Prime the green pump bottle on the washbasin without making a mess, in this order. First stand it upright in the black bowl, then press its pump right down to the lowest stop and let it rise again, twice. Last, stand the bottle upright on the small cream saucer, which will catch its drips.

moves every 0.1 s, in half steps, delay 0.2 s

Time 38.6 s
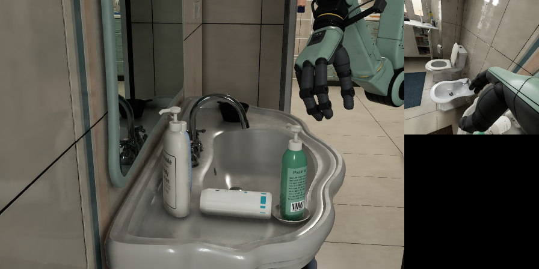C519 R572568474525594475427501432074t519510649i531603649m509603650r486549580e627575549

hold
hold
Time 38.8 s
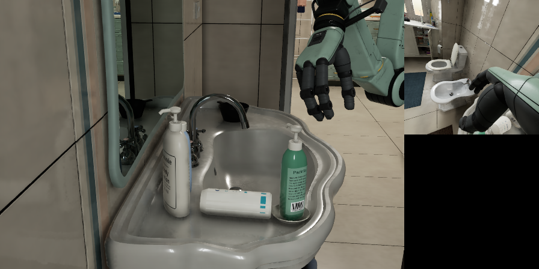C519 R572568474525594475427501432074t519510649i531603649m509603650r486549580e627575549

hold
hold
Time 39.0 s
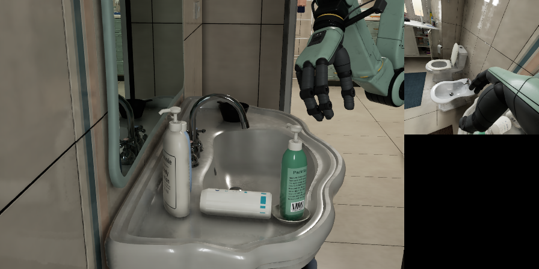C519 R572568475525594475427501432074t519510649i531603649m509603650r486549580e627575549

hold
hold
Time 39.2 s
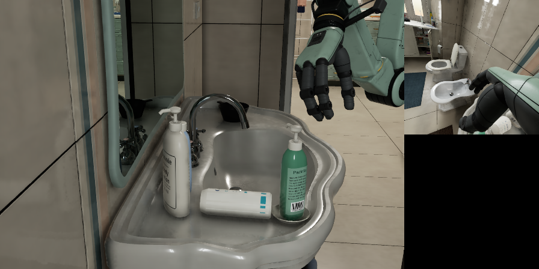C519 R572568474525594475427501432074t519510649i531603649m509603650r486549580e627575549

hold
hold
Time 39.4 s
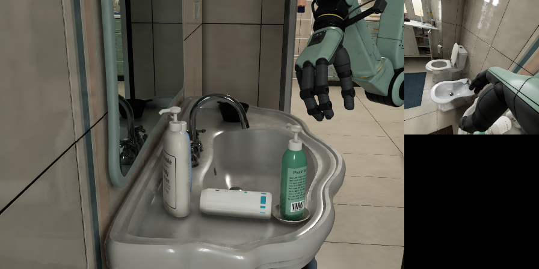C519 R572568474525594475427501432074t519510649i531603649m509603650r486549580e627575549

done
